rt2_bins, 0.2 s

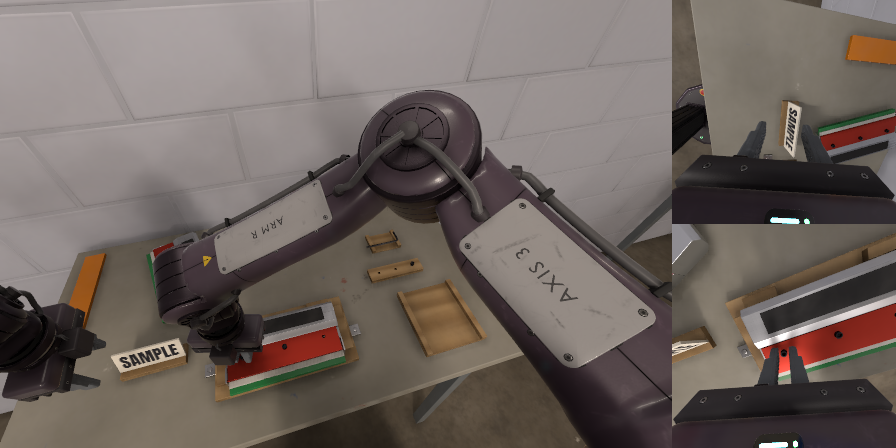R 366 147 54, 0 0 -100, -10 -99 0, 14. L 351 368 124, 16 3 -99, 97 17 16, 50. Base. Camera 135 -5 628, 69 -8 -72, -11 -99 0

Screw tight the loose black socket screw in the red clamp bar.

0 128 128 128 128 128 129 255 128 128 128 128 128 128 139 128 128 128
